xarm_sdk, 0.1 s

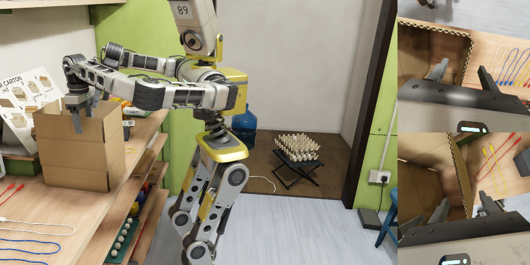R 442 -80 284, 33 -7 -94, -51 -85 -12, 70. L 509 105 262, -3 1 -100, 51 86 0, 70. Base. Camera 510 1222 675, -32 -87 -38, -94 34 1
right.set_servo_cartesian([442.1, -79.7, 283.7, -172.9, -18.7, -33.5])
right.set_gripper_position(541)
left.set_servo_cartesian([509.3, 105.4, 261.7, -179.8, -1.6, 149.2])
left.set_gripper_position(541)
base.move(0.0, 0.0, 0.0)

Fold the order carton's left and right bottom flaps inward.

right.set_servo_cartesian([442.1, -79.7, 286.7, -172.8, -18.6, -33.5])
left.set_servo_cartesian([509.3, 105.4, 263.7, -179.8, -1.6, 149.2])
